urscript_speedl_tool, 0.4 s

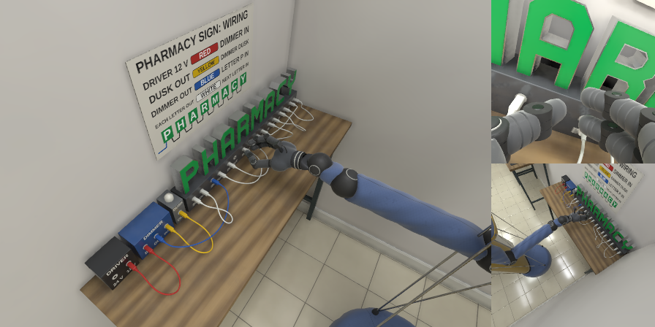R 28 688 733, -78 28 55, 48 -29 83, 13, tips 0 -18 177, 15 17 178, -15 17 178. Base. Camera 1608, 1 72 69, 100 -1 0

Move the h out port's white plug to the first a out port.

speedl(in_tool([0.032, -0.149, 0.004, 0.08, 0.02, 0.18]), a=5)
rq_move(234)
set_thumb([0.000, 0.000, 0.000])
set_index([0.000, 0.000, 0.000])
set_middle([0.000, 0.000, 0.000])
set_base([0.000, 0.000, 0.000])
